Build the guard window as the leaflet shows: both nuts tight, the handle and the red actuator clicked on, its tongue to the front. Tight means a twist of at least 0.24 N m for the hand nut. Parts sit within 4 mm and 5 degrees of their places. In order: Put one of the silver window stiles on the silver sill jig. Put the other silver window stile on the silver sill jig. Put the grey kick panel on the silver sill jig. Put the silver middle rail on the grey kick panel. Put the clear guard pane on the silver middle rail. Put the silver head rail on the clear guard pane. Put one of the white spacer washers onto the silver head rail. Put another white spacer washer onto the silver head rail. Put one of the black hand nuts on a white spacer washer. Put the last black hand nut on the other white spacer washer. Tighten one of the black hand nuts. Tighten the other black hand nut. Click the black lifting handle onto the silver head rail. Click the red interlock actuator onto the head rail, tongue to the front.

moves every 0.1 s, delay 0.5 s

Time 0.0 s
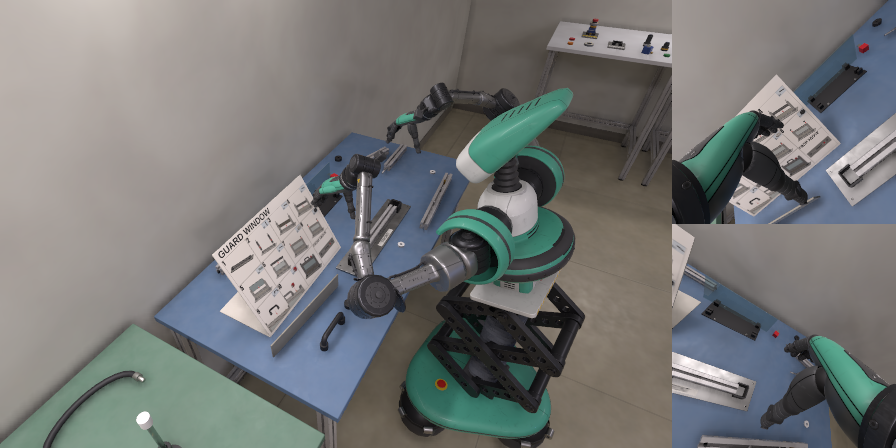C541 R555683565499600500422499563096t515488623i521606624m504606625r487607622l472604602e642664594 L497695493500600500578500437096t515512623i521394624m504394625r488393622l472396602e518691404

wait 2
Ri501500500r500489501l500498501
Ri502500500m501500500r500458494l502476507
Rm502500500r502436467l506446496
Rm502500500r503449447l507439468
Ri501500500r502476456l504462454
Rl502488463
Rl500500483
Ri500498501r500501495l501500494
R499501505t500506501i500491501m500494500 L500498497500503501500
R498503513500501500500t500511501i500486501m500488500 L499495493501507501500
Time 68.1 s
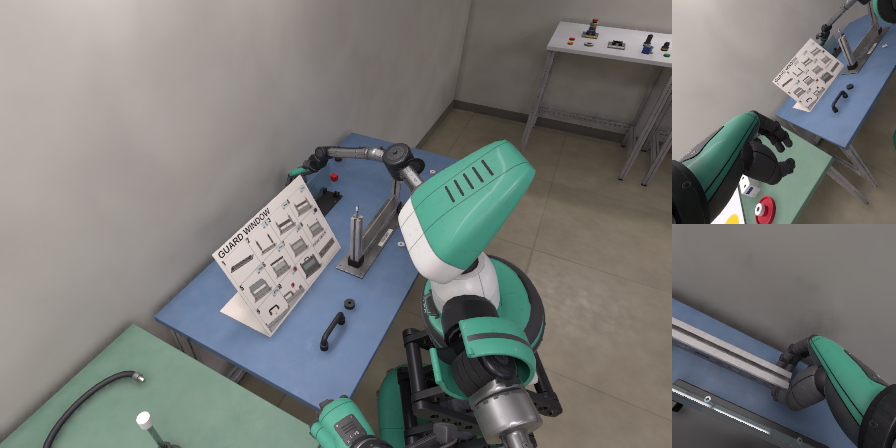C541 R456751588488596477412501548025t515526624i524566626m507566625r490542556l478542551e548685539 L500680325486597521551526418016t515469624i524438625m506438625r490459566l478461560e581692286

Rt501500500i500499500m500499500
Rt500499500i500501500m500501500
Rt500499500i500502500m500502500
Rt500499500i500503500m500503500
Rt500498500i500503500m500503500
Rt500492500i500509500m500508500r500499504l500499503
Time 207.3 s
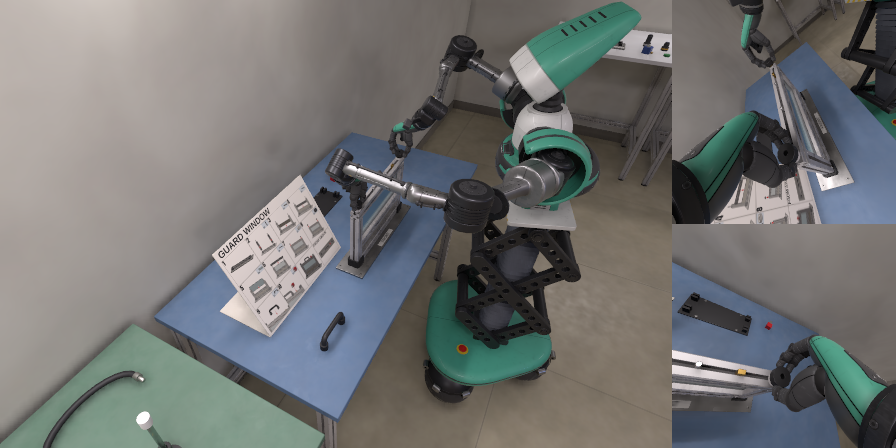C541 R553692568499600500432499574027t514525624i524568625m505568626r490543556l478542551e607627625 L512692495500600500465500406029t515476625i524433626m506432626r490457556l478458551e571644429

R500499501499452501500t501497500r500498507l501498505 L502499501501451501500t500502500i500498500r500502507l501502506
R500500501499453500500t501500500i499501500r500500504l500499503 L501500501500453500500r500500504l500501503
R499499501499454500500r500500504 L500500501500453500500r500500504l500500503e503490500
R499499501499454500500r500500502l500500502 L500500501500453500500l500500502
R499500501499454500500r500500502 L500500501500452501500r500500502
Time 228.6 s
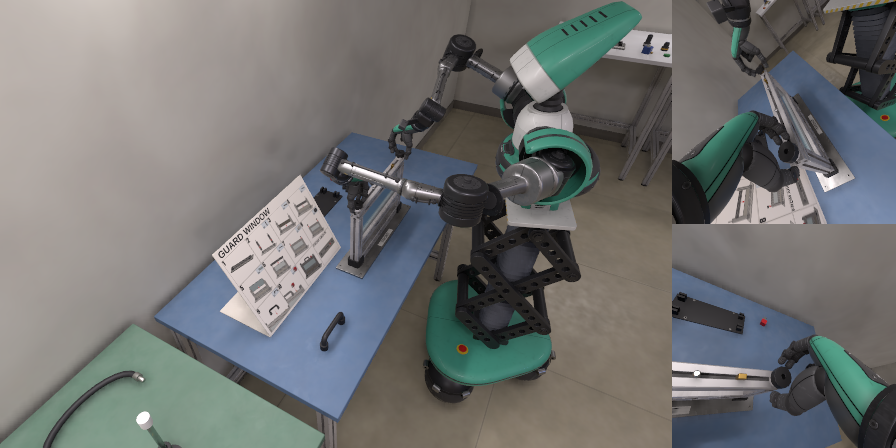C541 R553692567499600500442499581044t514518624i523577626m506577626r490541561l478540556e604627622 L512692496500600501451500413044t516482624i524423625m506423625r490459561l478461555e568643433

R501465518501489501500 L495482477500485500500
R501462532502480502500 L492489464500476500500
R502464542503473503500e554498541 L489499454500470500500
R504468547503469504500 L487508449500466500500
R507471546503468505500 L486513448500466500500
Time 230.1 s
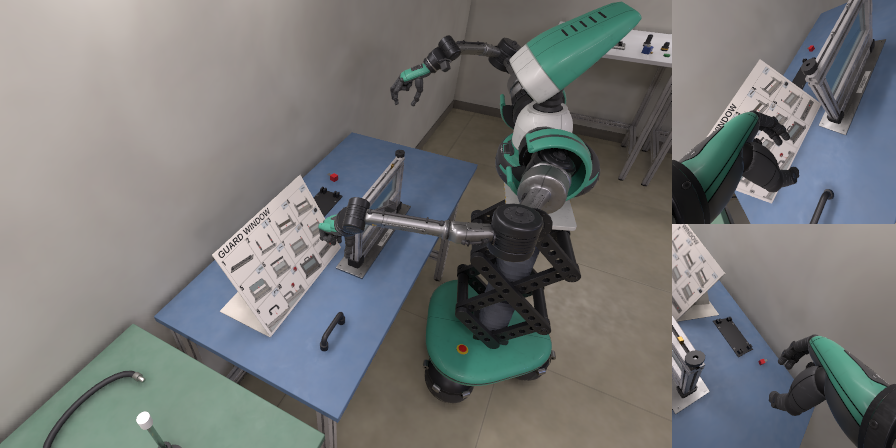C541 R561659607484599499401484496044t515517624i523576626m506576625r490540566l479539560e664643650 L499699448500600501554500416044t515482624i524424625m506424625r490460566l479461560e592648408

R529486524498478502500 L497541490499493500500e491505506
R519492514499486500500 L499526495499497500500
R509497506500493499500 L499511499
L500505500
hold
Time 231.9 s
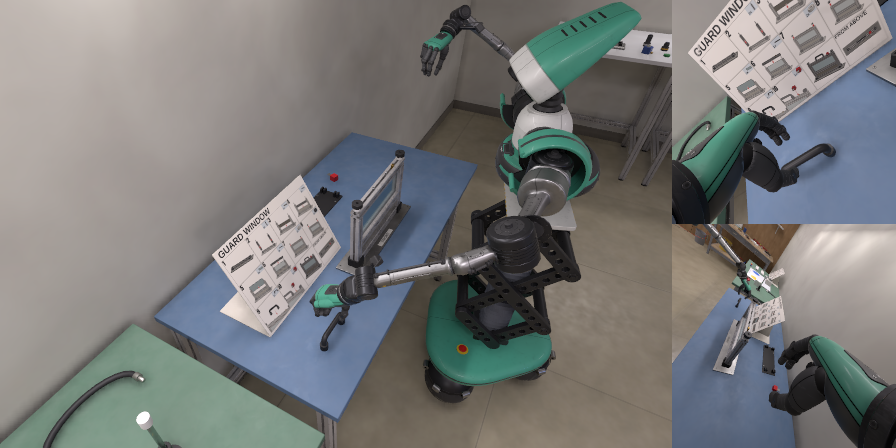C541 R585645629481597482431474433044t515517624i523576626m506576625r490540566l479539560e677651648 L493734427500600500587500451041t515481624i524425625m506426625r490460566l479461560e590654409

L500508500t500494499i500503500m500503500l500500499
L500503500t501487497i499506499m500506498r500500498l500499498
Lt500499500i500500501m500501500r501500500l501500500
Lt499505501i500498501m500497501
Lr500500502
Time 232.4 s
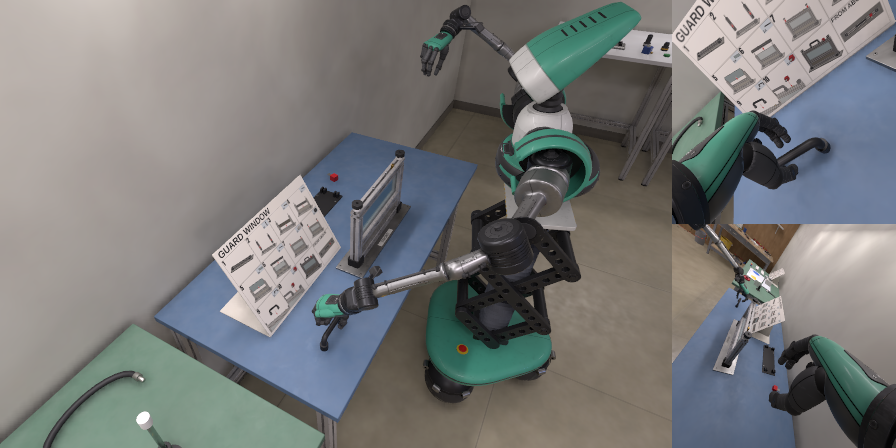C541 R585645629481597483431474433044t515517624i523576626m506576625r490540566l479539560e677651648 L494745427500600500587500451031t515476624i524430625m506431625r490460565l479461559e588658412

Ll500500501
Lt500496500i500506500m500505500
hold
Lt500495500i500506500m500506500
Lt500496500i500507500m500505500
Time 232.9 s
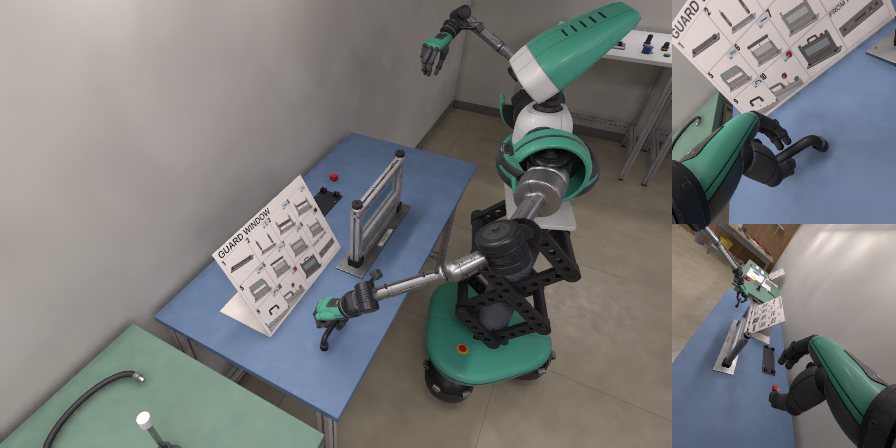C541 R585645629481597483431474433044t515517624i523576626m506576625r490540566l479539560e677651648 L494746427499600500587501452027t515473624i523431626m506432625r491460565l479461559e588659412

Lt500497500i500506500m500505500
Lt500497500i500507499m500505499
Lt500496500i500503499m500505500
Lt500501500i500501499m500505500
Lt500495499i499503499m500501499r500500499
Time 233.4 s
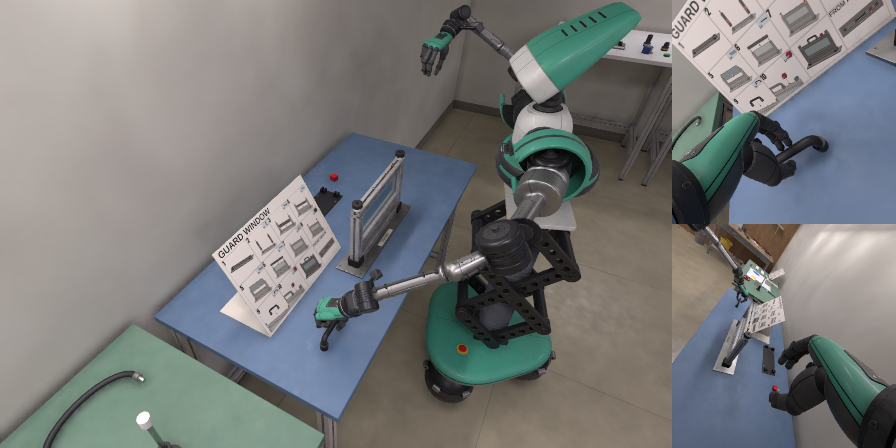C541 R585645629481597483431474433044t515517624i523576626m506576625r490540566l479539560e677651648 L494746427499600500587501452019t515471624i523437626m506436625r490460566l479461560e588659412

Lt501487496i499507498m500504497r500500497l500500498
Lt502479493i498510497m499506496l501500497
Lt502479493i498510496m499508496r500500497
L500498500i498511496m499509496r500500497l501499497
L500495500r500500497
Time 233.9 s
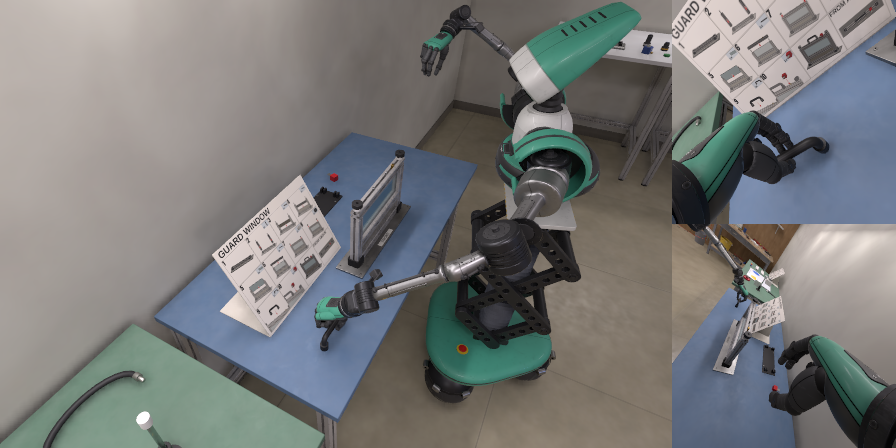C541 R585645629481597482431474433044t515517624i523576626m506576625r490540566l479539560e677651648 L493746427499600500587501452014t515471625i524442625m506442626r490460566l479461560e588658412

L500485500r500500497l500500498
L501473500r500500497l500500498
L501459501
L502448504t503480493r500499497l500499498
L502441507
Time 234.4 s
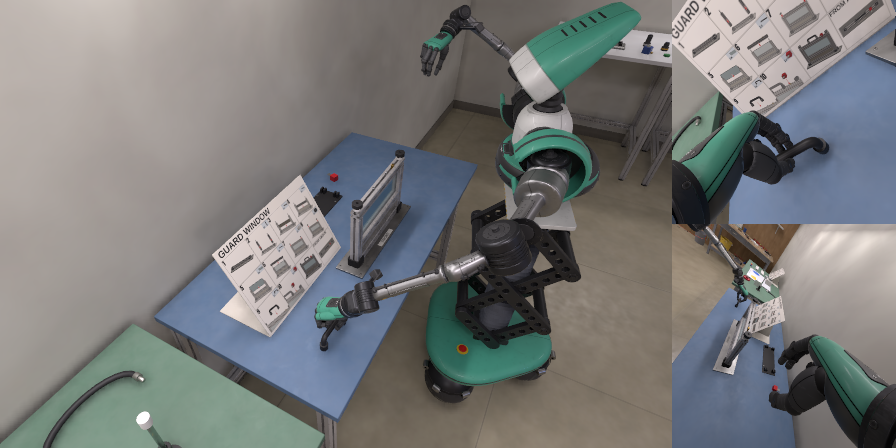C541 R585645629481597483431474433044t515517624i523576626m506576625r490540566l479539560e677651648 L493746427499600500587501452011t514468624i524443625m506442625r490460562l479460556e588658412

L503438511
L505439515r499499499l500499499
L507440520
L509442525
L511445530r500499499l500499499
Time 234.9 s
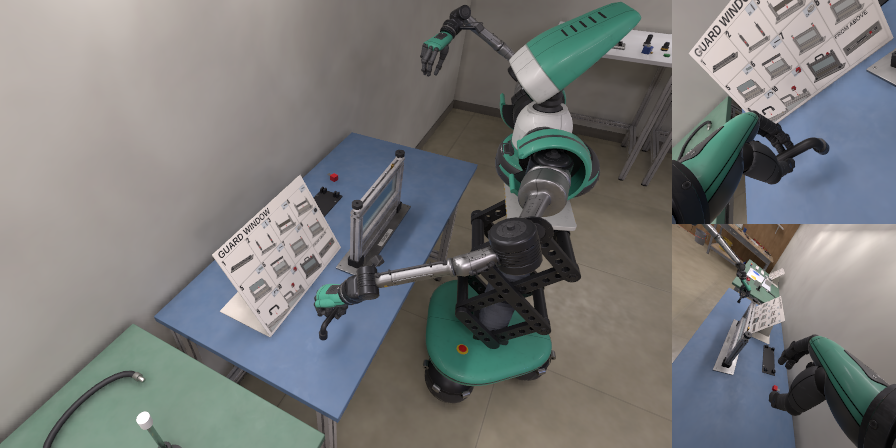C541 R585645629481597482431474433044t515517624i523576626m506576625r490540566l479539560e677651648 L494728427499600500588501452011t514468624i524443625m506442625r490459558l479460553e595652407

L513450536e502491498
Re499502500 L515455542e499490501
L517459547
L519467551
L519472554
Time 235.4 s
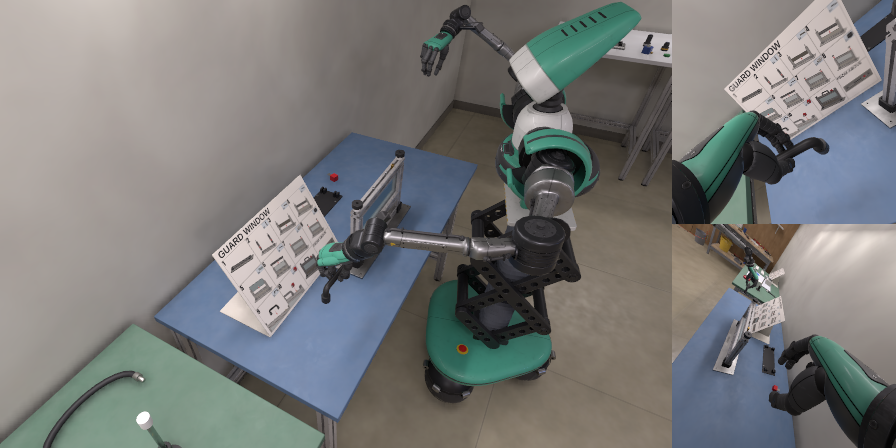C541 R585645629481597482431474433044t515517624i523576626m506576625r490540566l479539560e677651648 L497698437499600499588501452011t515468624i524443625m506442625r490458557l478459552e600649404

L520477556
L521482557e485487510
L522486558e482486513
L522491559e480485515
L522496560e477485519
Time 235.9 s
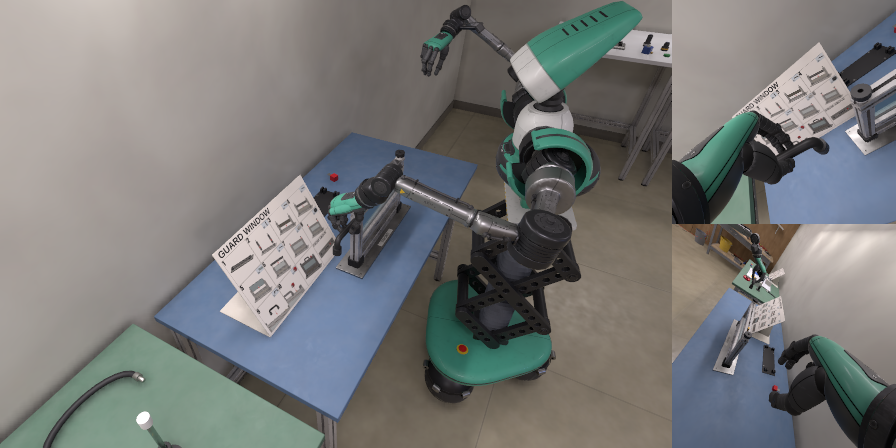C541 R585645629481597482431474433044t515517624i523576626m506576625r490540566l479539560e677652649 L506677459499600499588500452011t515468624i524443625m506442625r490458556l478458551e598645405

L521497560e476482522
L522501559
L522504559
L522509559
L520514555e475487535
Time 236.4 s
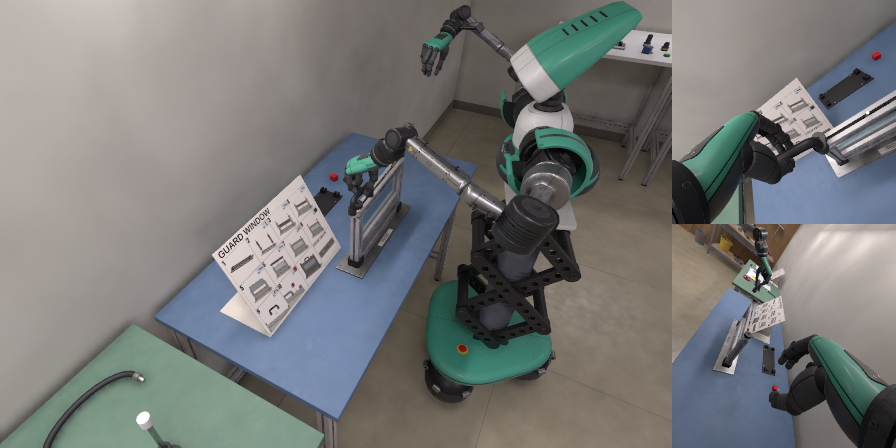C541 R585645629481597482431474433044t515517624i523576626m506576625r490540566l479539560e677652649 L516670488499600499588500452011t515468624i524443625m506442625r490458556l478458551e589638412

L518518549e478490534
L514519536e484494527
L509516523
L504510510
L501504503
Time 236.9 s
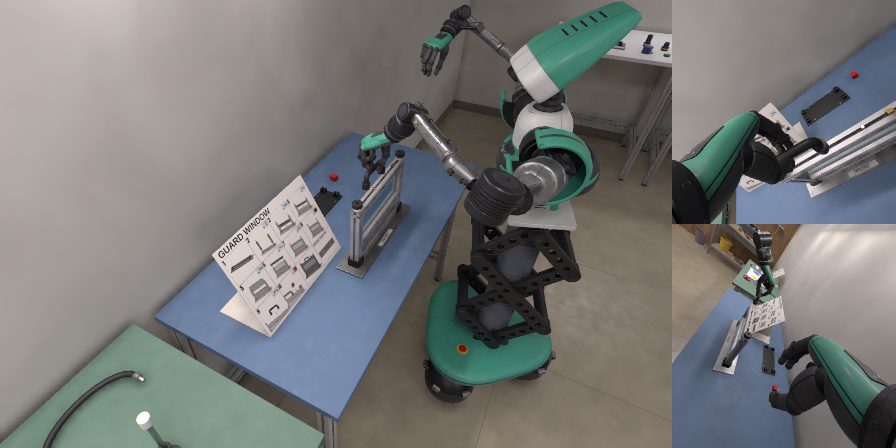C541 R585645629481597483431474433044t515517624i523576626m506576625r490540566l479539560e677652649 L527672518499600499588500452011t515468624i524443625m506442625r490458556l478458551e575630427

hold
L501500500
hold
hold
L500502500500499499500
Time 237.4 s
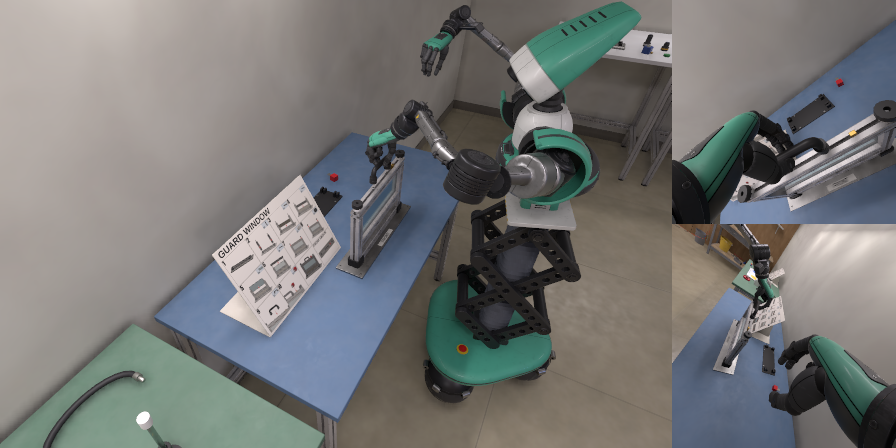C541 R585645629481597482431474433044t515517624i523576626m506576625r490540566l479539560e677652649 L532680532499600499588501452011t515468624i524443625m506442625r490458556l478458551e570629436

L499505500501497499500
L499506500501497499500
L500505500501497499500
L500505500
L501506500
L501507500t504480493r500499500
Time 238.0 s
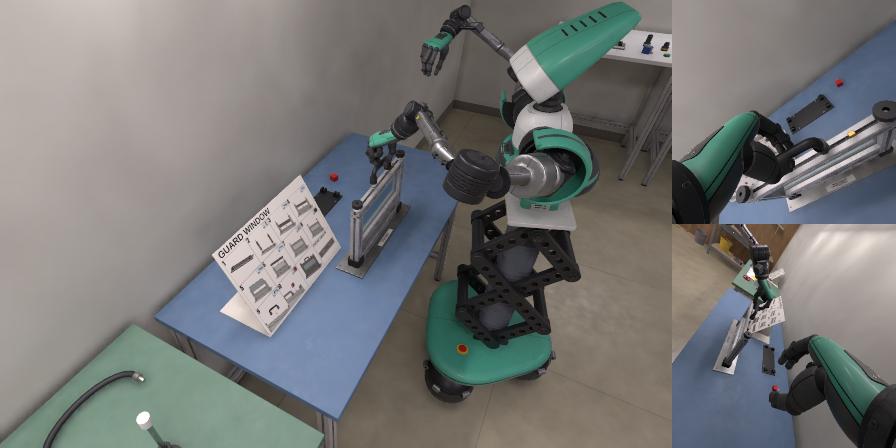C541 R585645629481597482431474433044t515517624i523576626m506576625r490540566l479539560e677652649 L532681532500600499588500453011t515468624i524443625m506442625r490458556l478458551e570629436

L500508500
L500508500
L500508500
hold
hold
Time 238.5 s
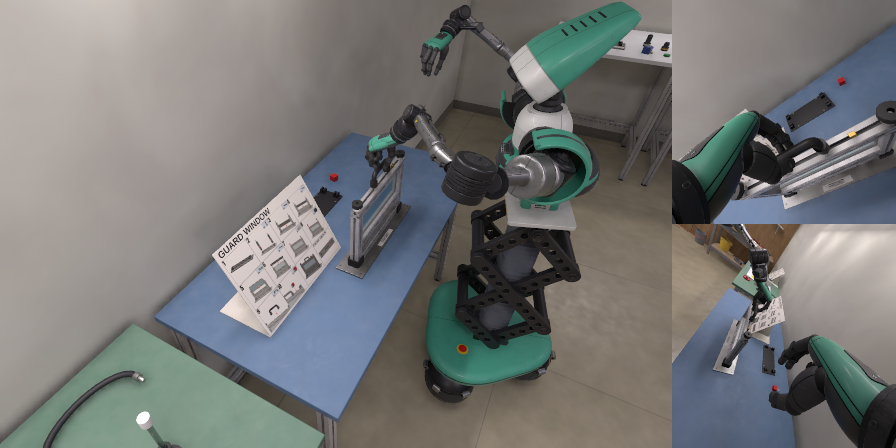C541 R585645629481597482431474433044t515517624i523576626m506576625r490540566l479539560e677652649 L532684533501600501590500456011t515468624i524443625m506442625r490458556l478458551e569631436

hold
Lt502490497i499506498m500504498
L500500500t501500500i500501500m500501500
L500498500499501500500t500501500i500499500m500499500
L501495500t500501500i500498500m500498500
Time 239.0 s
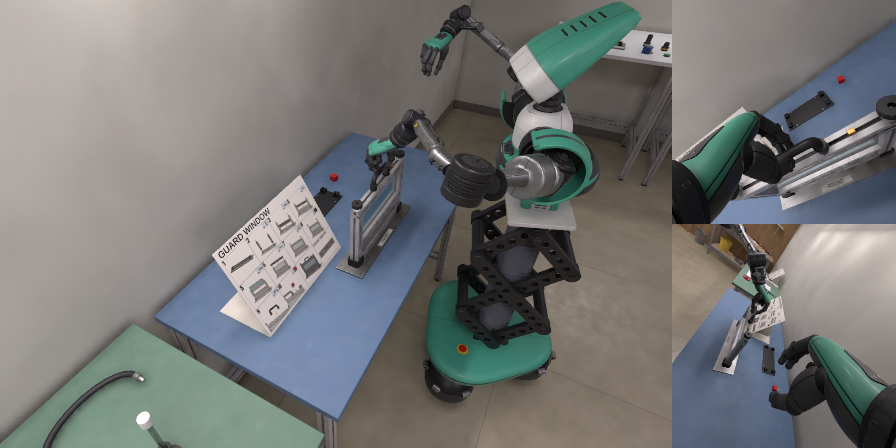C541 R585645629481597482431474433044t515517624i523576626m506576625r490540566l479539560e677652649 L532687532501600501590500456011t515468624i524443625m506442625r490457556l478458551e569632436

L501491500499502501500t500501500i500497500m500497500
L500489500500503501500t500502500
L500490499500503501500
L500492499t501500500i500497500m500498500r500502503l501502502
L500495500499501500500t500498500r500503504l500501502
Lt500498500r500502507l500501504
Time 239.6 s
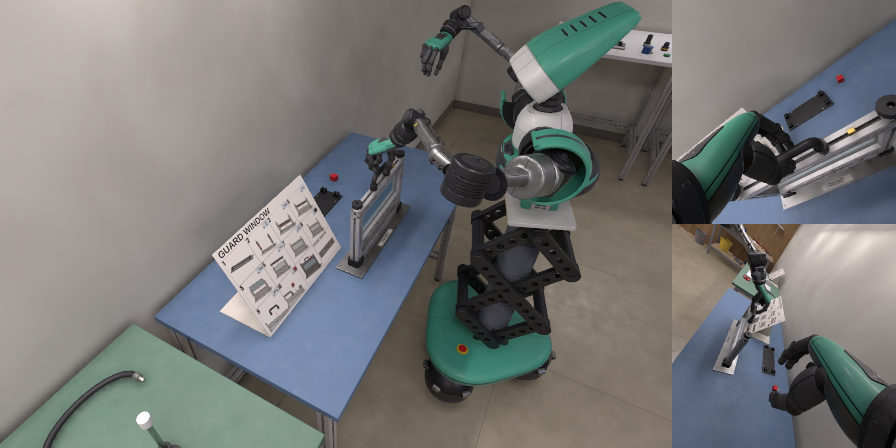C541 R585645629481597482431474433044t515517624i523576626m506576625r490540566l479539560e677652649 L532686532501600500589499455015t515470624i524441626m506440625r490457556l478458551e569631436

L500500500500501500500l500501503
Lr500500504l501503504
Lr500500502l501502503
Lt500495500i500506500m500505500r500500503l501500504
hold
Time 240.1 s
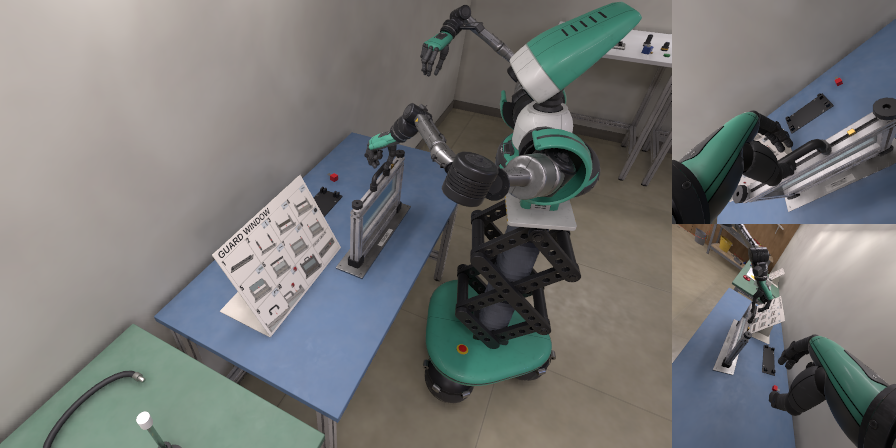C541 R585645629481597482431474433044t515517624i523576626m506576625r490540566l479539560e677652649 L532682532500600499588500452019t515471624i524437626m506437625r490459559l478459553e569630436

Lt500495500i499507500m500505500
Lt500496500i499507499m500505500
Lt500496500i500507499m500505500
Lt500496500m500505500
Lt500495500i500503500m500505500
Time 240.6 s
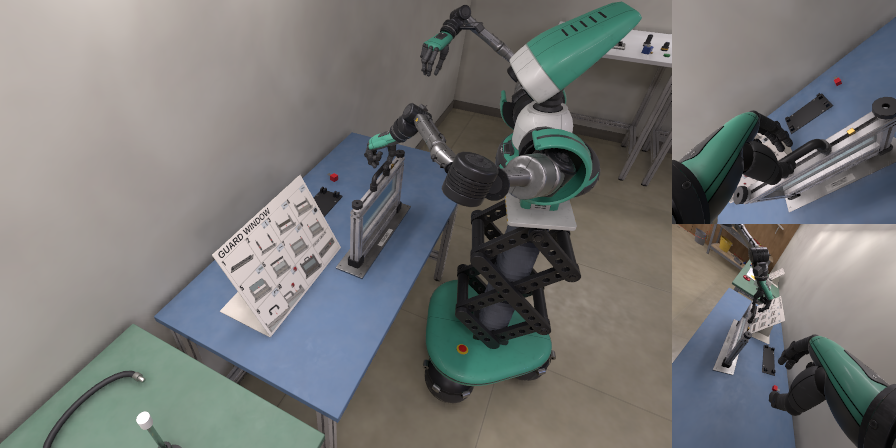C541 R585645629481597482431474433044t515517624i523576626m506576625r490540566l479539560e677652649 L532682532500600499587500451014t515468624i524439626m506439625r490460565l479461558e570630436

Lt500495500
L500501500t500496499i499502500m500502499
L500503500t502484494i498508497m499508496r500500498l500500498
L500506500t502479491i497510496m499510495r500500497
L500508500t501489496i498506498m500505498r500500497l501500497
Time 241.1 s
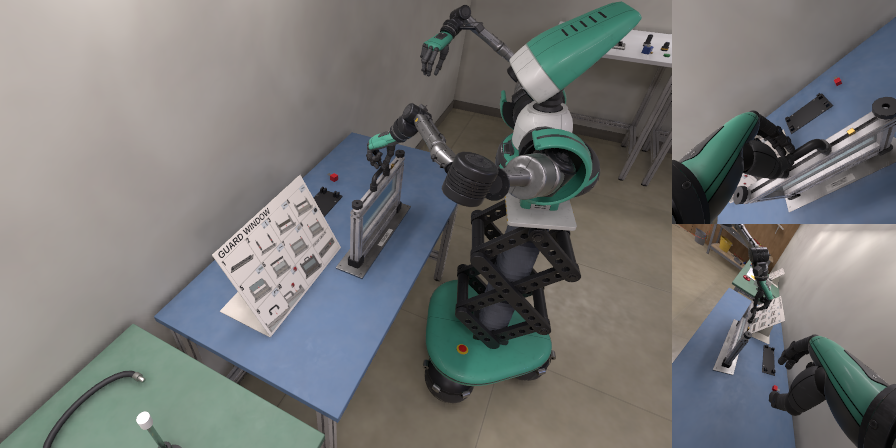C541 R585645629481597482431474433044t515517624i523576626m506576625r490540566l479539560e677652649 L532682532500600499587500451000t515461624i524449625m506447625r490459566l479461560e570630436

L501511499t501494498i499503499m500503499r500500497
L501514499r500500497l500500498e499502501
L500515499r500499498e499502501
Le499502501
Lr500500501l500500501
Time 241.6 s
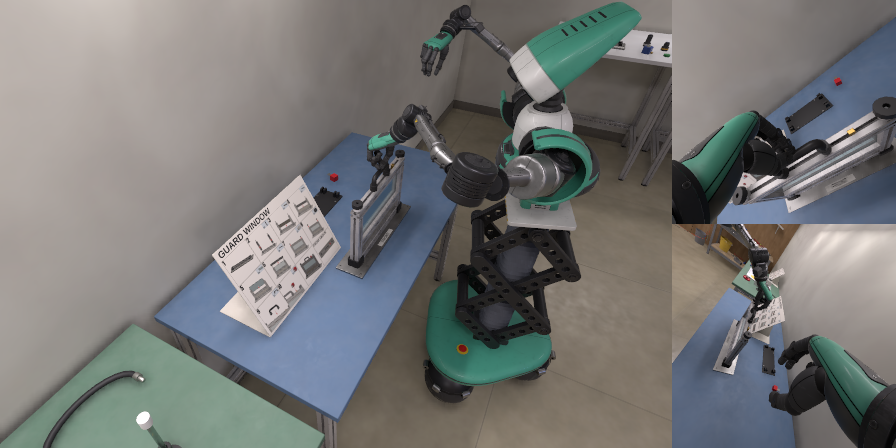C541 R585645629480597482431474433044t515517624i523576626m506576625r490540566l479539560e677652649 L532682532499600499587501451000t515457624i523451625m506450625r490460564l479461558e569631436

hold
hold
L501510499t501496498i499502499m500501499
L501506499t501503500i500495501m500494501r500500502l500500501
L500504499t500511500i501488500m500487501l500500502
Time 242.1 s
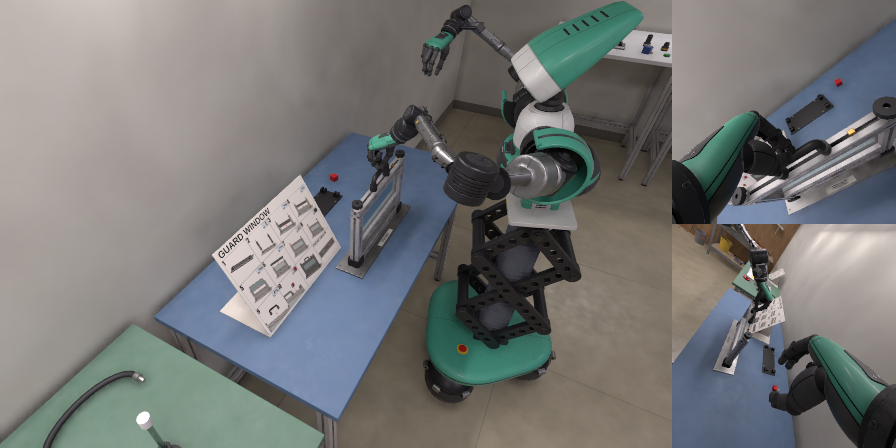C541 R586645629480596482431474433044t515517624i523576626m506576625r490540566l479539560e677652649 L532683532498600500587502451000t515458624i524450625m506450624r490459561l479460556e570630436

L500502499t500514501i500486500m500485501r500500502
L500500499t500515501i500486500m500488501r500500502l500500502
L501499500t500511501i500493500m500495501
L501502500t500503500i500498500m500499500l501500501
L500506500t500499500
L500509500
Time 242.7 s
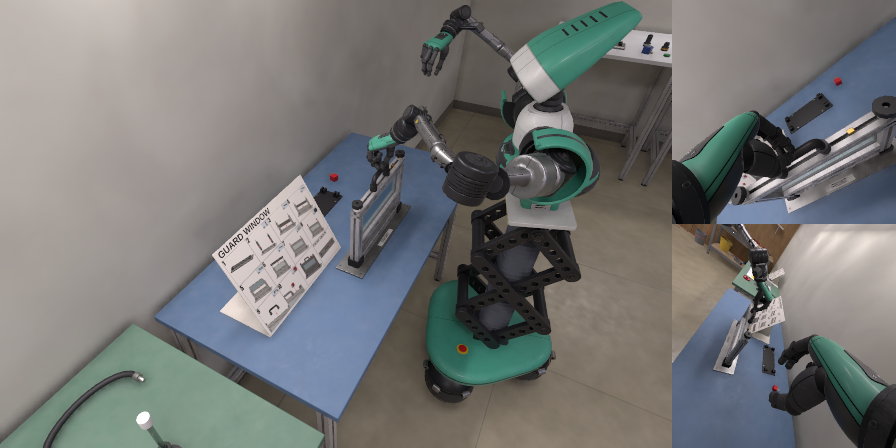C541 R585645629481597482431474433044t515517624i523576626m506576625r490540566l479539560e677652649 L532683532499600499587500451004t515462623i524444626m506442625r490459564l478461558e569630436

L500509500
hold
hold
hold
Lt500497500i500503500m500502500
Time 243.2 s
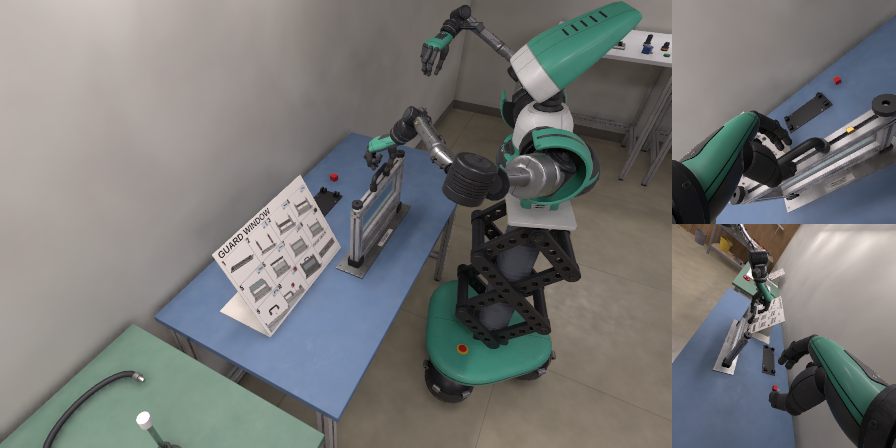C541 R585645629480597482431474433044t515517624i523576626m506576625r490540566l479539560e677652649 L532685532500600499587500451024t515473624i524434626m506434625r490459566l479461559e569631436

Lt500495500i500505500m500504500
Lt500495500i500506500m500504500
Lt500495500i500506500m500504500
Lt500501500i500506500m500504500
Li500501500m500504501
Lm500505500
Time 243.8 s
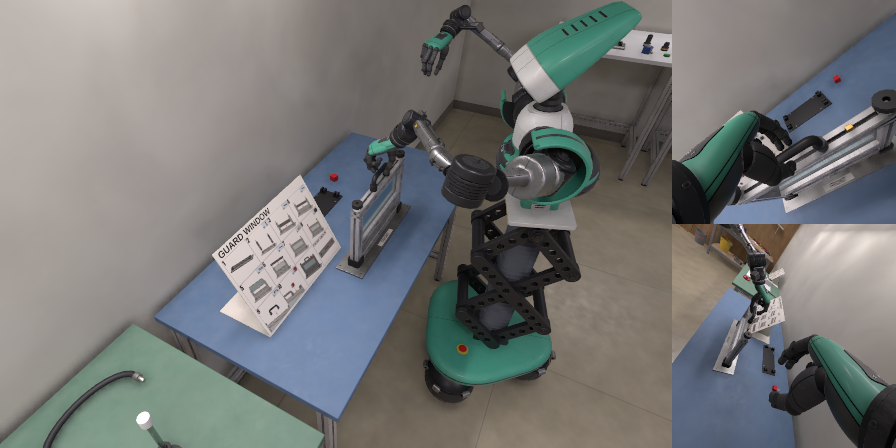C541 R585645629481597482431474433044t515517624i523576626m506576625r490540566l479539560e677652649 L532687532499600499587500451020t515471624i524436626m506435625r490459566l479461560e569632436

Lm500505500
Lt501491498i499506498m500503498
Lt502483495i498510497m500505496r500500497l500500497
Lt502477492i498512496m500508495
L500499500
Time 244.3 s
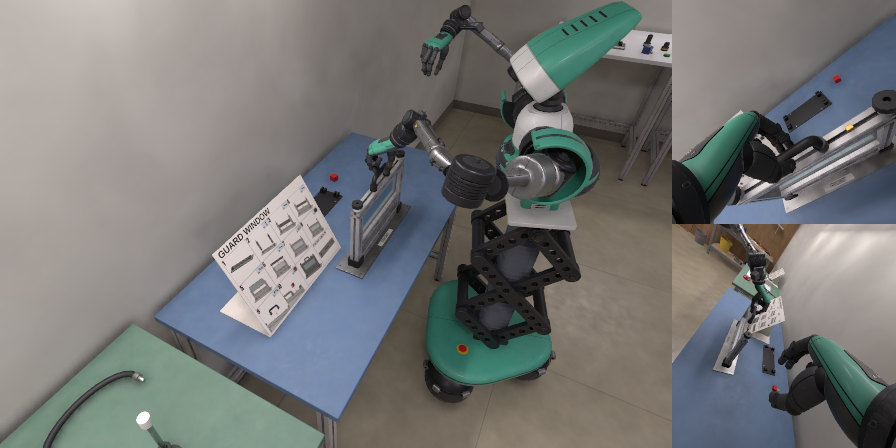C541 R585645629481597482431474433044t515517624i523576626m506576625r490540566l479539560e677652649 L532687532499600499587500451014t515470625i524441626m506441626r490459566l479461560e569632436

L500498500t502480493r500500497l501500498
L500497500l501499498
L500496500r500500497l501499498
Lr500500497l500500498
hold
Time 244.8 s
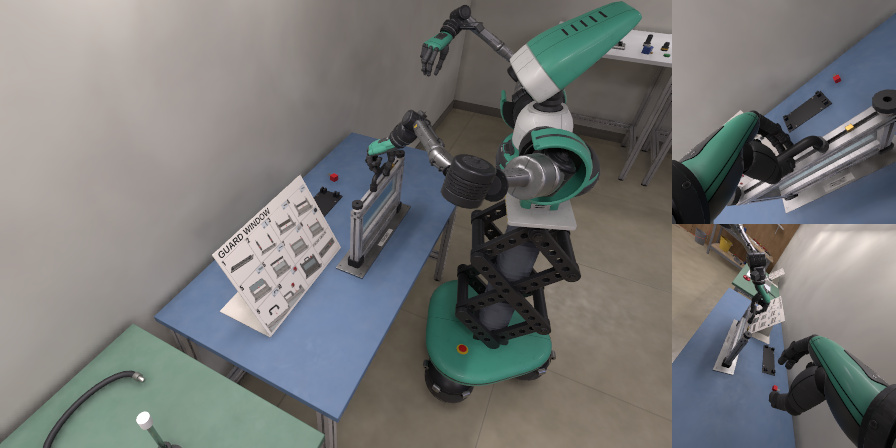C541 R585645629481597482431474433044t515517624i523576626m506576625r490540566l479539560e677652649 L532687532500600499587500451011t515468624i524443626m507442625r490460563l479460557e569632436

Lr499499497l500500498
hold
hold
Lt501490497i499506498m499505498
Lt501500500i500501500m500501500r501501501l500500501
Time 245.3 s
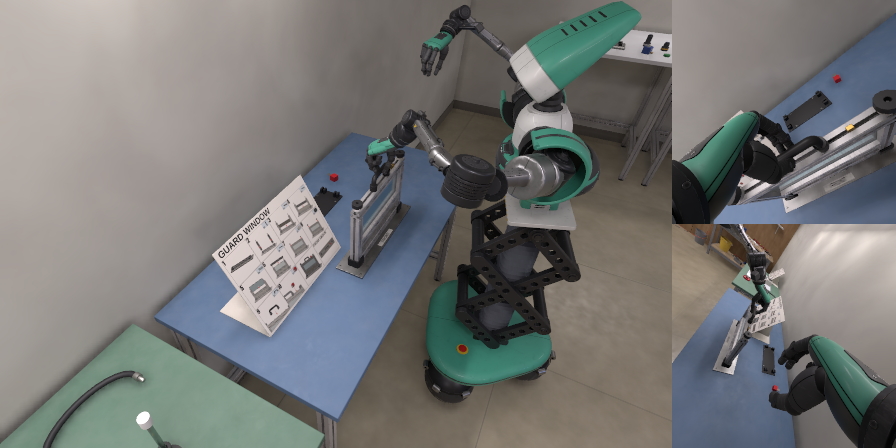C541 R585645629481597482431474433044t515517624i523576626m506576625r490540566l479539560e677652649 L532687532500600499587500451011t515468624i524443626m507442625r491460559l479460554e569632436

Lt500501500i500499500m500499500
Lt500501500i500498500m500498500r500500501
Lt500501500i500498500m500497500
Lt500502500i500497500m500497500
Lt500506500i499491500m500492500r500500502l501501502
Lt500504500l500501504
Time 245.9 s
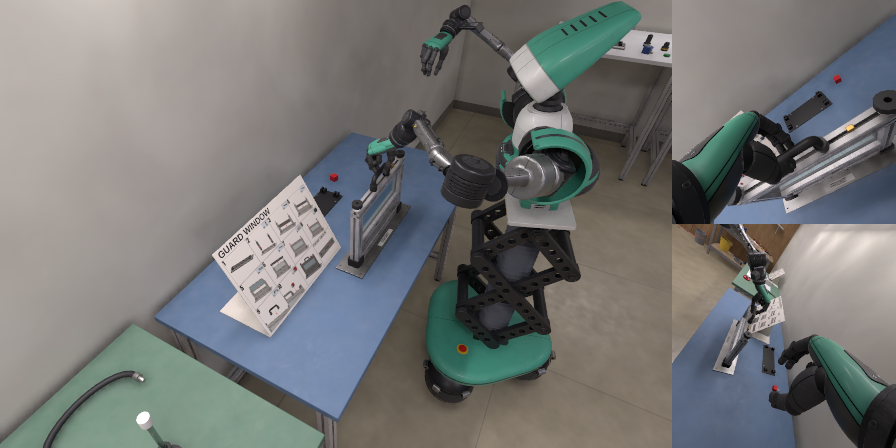C541 R585645629481597482431474433044t515517624i523576626m506576625r490540566l479539560e677652649 L531686532499600499587500451014t516470625i525442626m507441626r491460558l478460553e569632436

Lr500499504
Lr500500504l500500504
Lr500500503l500500502
Lt499499500r500500502
R500496500 L500497500r500500502l501500501
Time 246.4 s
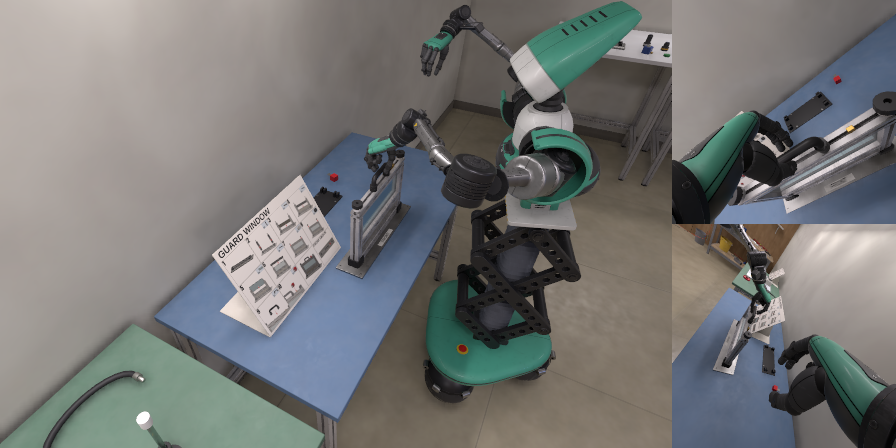C541 R585645629481597482431474433044t515517624i523576626m506576625r490540566l479539560e677652649 L532686532499600499587500451026t516475625i524433626m507434625r490459560l479460555e569632436

R500491500 L500492500l501500501
R500481500 L500482498
R500470500 L500471495500501501500
R500462499 L500461487501504501500e512490486
R500459499 L500455476501507502500e519492475
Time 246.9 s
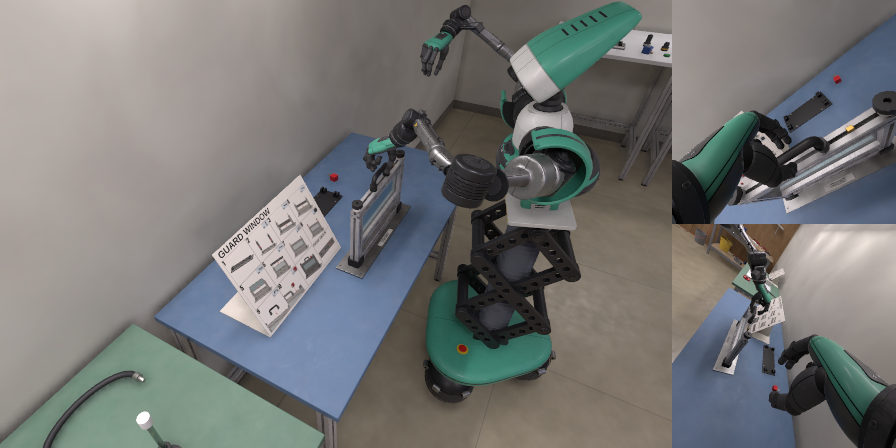C541 R585645629481597482431474433044t515517624i523576626m506576625r490540566l479539560e677652649 L532686532500600499587500451028t515475625i524431626m507432625r490459564l478461559e569632436

R501464499 L501454465502510503500e525500466
R501474499 L502456457503513503500e529507463
R500485499 L502460453503514503500
R500493500 L503461451503515504500
L504463450503515504500
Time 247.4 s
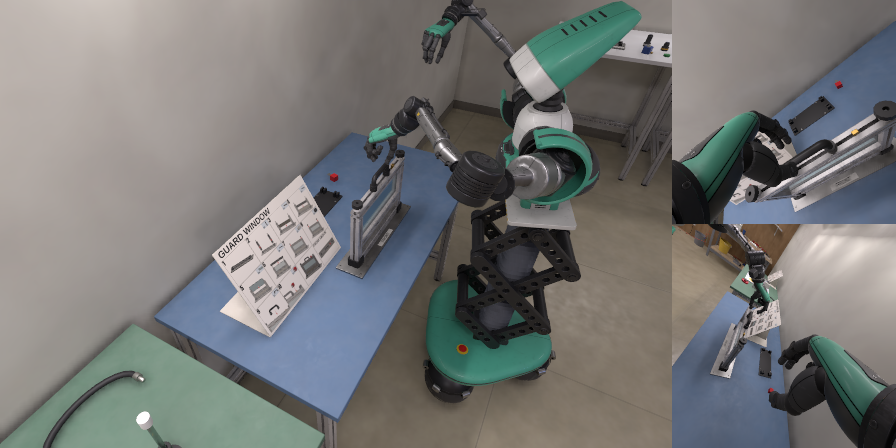C541 R585630629481596482431474433044t515517624i523576626m506576625r490540566l479539560e670645650 L532671527498600500585502447028t515474625i524431626m507432625r490459565l479461559e574628430

L505465448504515503500
L506466447504516502500
L507467447504516502500
L508468447504516503500
L510469446504516502500
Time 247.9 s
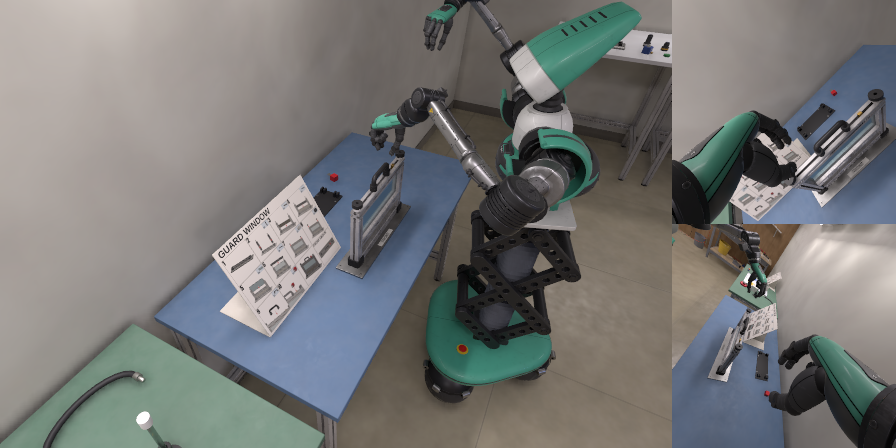C541 R585623629481597482431474433044t515517624i523576626m506576625r490540566l479539560e667641650 L533650504492599507569511429028t515474625i524431626m507432625r490459565l479461559e589634412

R500500500 L511469447504515502500
L511470449504514501500
L509476457504512501500
L507483469502509500500
L504491482501506500500
